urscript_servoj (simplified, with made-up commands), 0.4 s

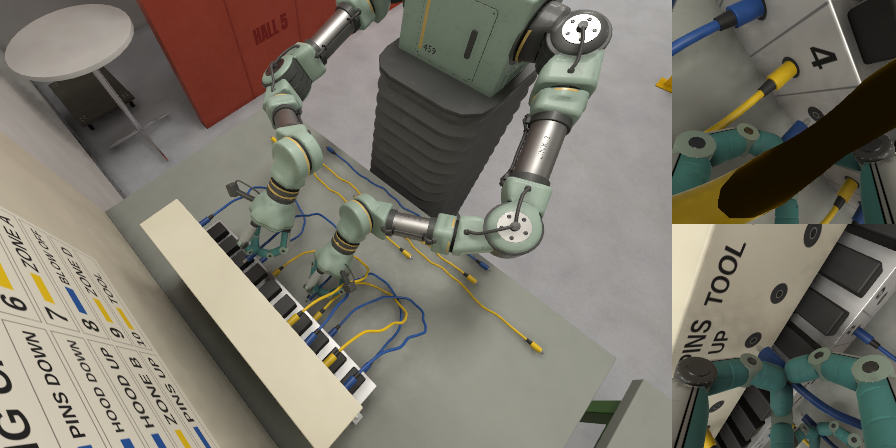R joints 70 7 -66 75 61 -100 -90, 702 -5 199, 64 0 -76, -76 0 -64, 3, tips 0 -7 129, 10 4 133, -10 4 133. L joints 66 25 -89 89 51 -79 -80, 651 111 63, 64 0 -77, 77 0 64, 3, tips 0 7 129, 11 -4 133, -10 -3 133. Torso joints 466. Base. Camera 762 331 839, -31 -36 -88, -71 70 -3
right: servoj([1.2212, 0.1159, -1.1540, 1.3125, 1.0564, -1.7476, -1.5787])
right: rq_move(250)
right: set_thumb([0.000, -0.007, 0.129])
right: set_index([0.010, 0.004, 0.133])
right: set_middle([-0.010, 0.004, 0.133])
left: servoj([1.1596, 0.4434, -1.5600, 1.5526, 0.8954, -1.3739, -1.4045])
left: rq_move(249)
left: set_thumb([0.000, 0.007, 0.129])
left: set_index([0.011, -0.004, 0.133])
left: set_middle([-0.010, -0.003, 0.133])
set_torso([0.466])
set_base([0.000, 0.000, 0.0000])

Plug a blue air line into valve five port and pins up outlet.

right: servoj([1.2225, 0.1062, -1.1571, 1.2772, 1.0421, -1.7153, -1.6026])
right: rq_move(255)
right: set_thumb([0.000, -0.006, 0.129])
right: set_index([0.001, 0.001, 0.126])
right: set_middle([0.000, 0.000, 0.126])
left: servoj([1.1661, 0.4084, -1.5571, 1.5479, 0.9103, -1.4106, -1.3809])
left: rq_move(255)
left: set_thumb([0.000, 0.006, 0.129])
left: set_index([0.000, 0.000, 0.125])
left: set_middle([0.002, 0.001, 0.125])
set_base([0.000, 0.000, -0.0001])
